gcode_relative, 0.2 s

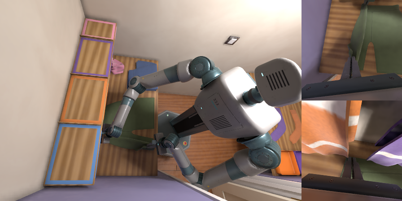R 728 -285 49, 51 -26 -82, -50 -87 -3, 5. L 431 -27 128, 35 -13 -93, -34 -94 0, 4. Base. Camera 610 -74 1202, -32 -21 -92, -85 50 17

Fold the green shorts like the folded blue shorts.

T1 G91 G1 X1.0 Y2.3 Z-0.1 A-0.2 B0.1 C0.0 S0.0
T2 G91 G1 X1.1 Y2.5 Z-0.4 A-0.2 B0.1 C0.0 S0.7
M100 (base) -6.1 -9.9 0.0
